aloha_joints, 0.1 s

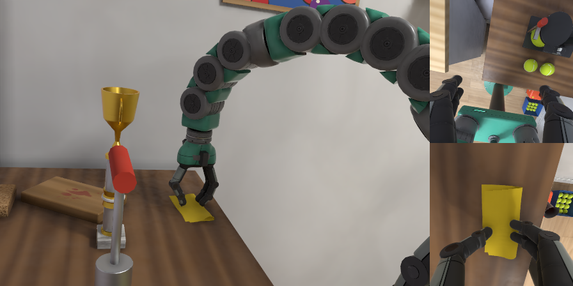R joints 49 15 0 17 -1 22 123, 468 -704 26, -2 0 -100, -99 -15 2, 29, tips 0 -24 145, 12 22 147, -12 22 146. L joints -15 5 -2 17 3 32 115, 530 58 289, 0 0 -100, 14 -99 0, 126, tips 0 75 145, 12 -74 147, -12 -74 147. Camera 742 143 426, -33 -90 -27, -94 31 13
[-0.266, 0.096, -0.031, 0.295, 0.060, 0.557, 2.004, 1.00, 0.000, 0.075, 0.145, 0.012, -0.074, 0.147, -0.012, -0.074, 0.147, 0.858, 0.262, 0.000, 0.297, -0.017, 0.392, 2.143, 0.23, 0.000, -0.024, 0.145, 0.012, 0.022, 0.147, -0.012, 0.022, 0.146]

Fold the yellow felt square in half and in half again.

[-0.266, 0.096, -0.031, 0.295, 0.060, 0.557, 2.004, 1.00, 0.000, 0.075, 0.145, 0.012, -0.074, 0.147, -0.012, -0.074, 0.147, 0.831, 0.257, 0.024, 0.301, -0.057, 0.391, 1.847, 0.27, 0.000, -0.026, 0.145, 0.012, 0.024, 0.147, -0.012, 0.024, 0.146]
